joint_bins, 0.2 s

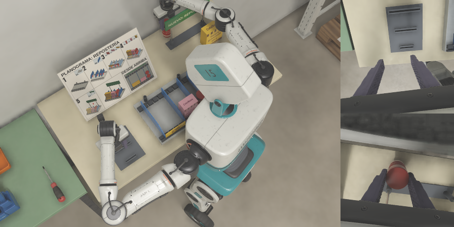R joints 87 30 -91 40 -91 83 -154, 644 -346 94, 6 -2 -100, -26 -96 0, 49. L joints 87 76 -74 124 -83 101 -143, 351 331 193, 0 0 -100, -21 -98 0, 64. Torso joints 405. Base. Camera -198 576 1852, 27 -29 -92, -77 -63 -3

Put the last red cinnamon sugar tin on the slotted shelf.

137 129 129 134 129 138 132 80 128 128 128 128 128 128 128 127 128 128 128 128
